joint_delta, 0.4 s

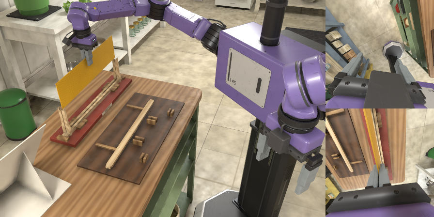R joints 130 66 51 71 66 116 -77, 518 -529 248, -2 -1 -100, 62 -79 -1, 7. L joints 157 68 53 95 51 152 141, 423 407 403, 0 0 -100, 0 -100 0, 94. Torso joints 816. Base. Camera 854 673 899, -40 -69 -60, -86 51 -2

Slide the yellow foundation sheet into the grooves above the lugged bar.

R491503504505505487511493 L500500500500500500500500
